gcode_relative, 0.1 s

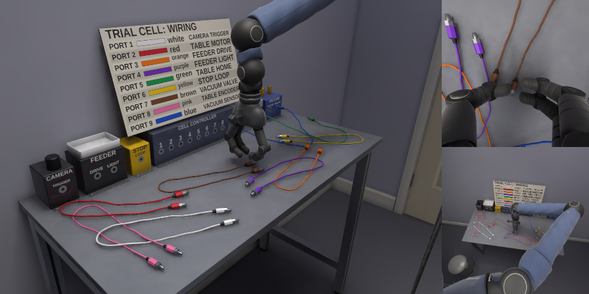R 600 -378 36, 1 -1 -100, 90 -43 1, 14, tips 0 -19 158, 15 18 160, -15 18 160. Camera 330 552 505, 33 -85 -41, -93 -36 0

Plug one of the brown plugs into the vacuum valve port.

G91 G1 X6.5 Y8.0 Z-7.1 A0.0 B0.0 C0.0 S13.7
